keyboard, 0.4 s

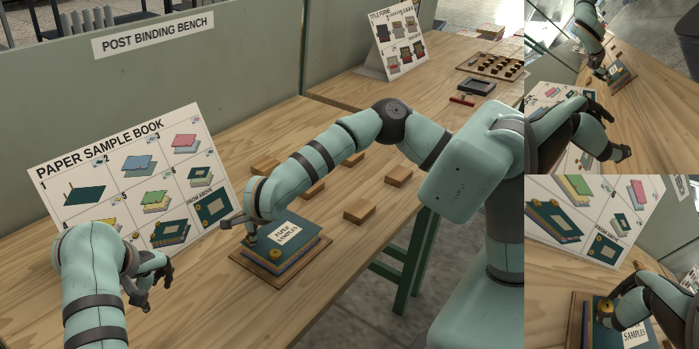R -18 648 733, 0 100 0, -19 0 98, 14, tips 13 21 105, 12 58 105, 6 38 53. L -173 582 511, 0 100 1, -44 1 -90, 29, tips 12 -11 105, 13 -67 105, 5 -37 62. Base. Camera 711, 1 55 84, 100 -1 0

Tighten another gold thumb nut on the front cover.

R> a1 q47 z5 thumb 0 -2 0 index 0 2 0 middle 0 -1 5
